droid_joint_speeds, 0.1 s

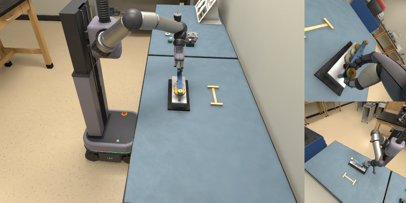R joints 141 25 37 100 109 92 -42, 480 -193 103, 0 0 -100, -2 -100 0, 31, tips 12 17 105, 20 61 105, 6 61 105, -8 34 56. Torso joints 675. Base. Camera 412 -1222 770, -6 75 -66, 100 8 0

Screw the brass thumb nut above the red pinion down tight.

[0.33, 0.73, -0.03, 0.77, -0.95, -0.78, -1.44, 0.61, 0.000, 0.000, 0.000, 0.000, 0.000, 0.000, 0.000, 0.000, 0.000, 0.000, 0.000, 0.000, 0.000, 0.000, 0.000, 0.00]
